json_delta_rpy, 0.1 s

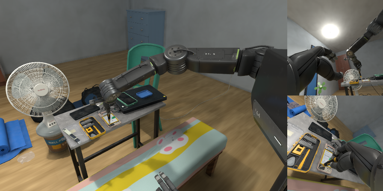R 679 -268 100, -2 -5 -100, 47 -88 4, 6, tips 12 30 104, 19 49 105, 5 49 104, -9 36 47, -18 35 42. L 399 81 110, 54 -82 -19, -42 -7 -90, 40, tips 13 -13 104, 20 -66 105, 5 -66 105, -9 -34 56, -18 -33 50. Camera 416 414 602, 11 -86 -50, -99 -12 0

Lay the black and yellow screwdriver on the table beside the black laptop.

{"right": {"position": {"x": 0.0, "y": 0.1, "z": 1.3}, "grip": 0.00}}
